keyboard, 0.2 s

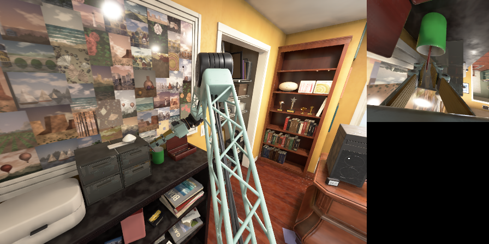R -198 405 800, -85 45 -29, 32 0 -95, 20. Camera 545, 0 30 95, 100 0 0

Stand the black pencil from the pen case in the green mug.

> d6 r6 w2
